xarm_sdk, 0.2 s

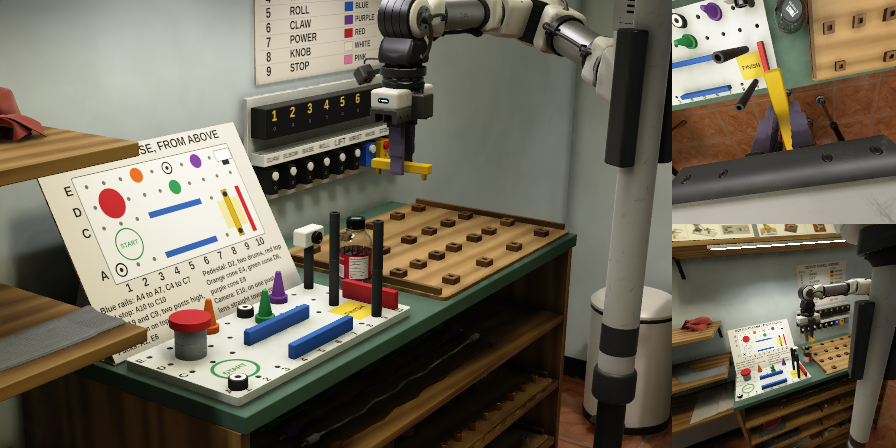R 471 285 233, -1 0 -100, 46 -89 0, 15. Base. Camera -830 1109 568, 85 -46 -27, -48 -88 1
arm.set_servo_cartesian([471.0, 285.0, 233.2, -179.9, 0.4, 27.7])
arm.set_gripper_position(115)
base.move(0.0, 0.0, 0.0)

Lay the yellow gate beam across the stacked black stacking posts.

arm.set_servo_cartesian([452.6, 312.1, 219.2, -179.9, 0.4, 25.7])
arm.set_gripper_position(0)
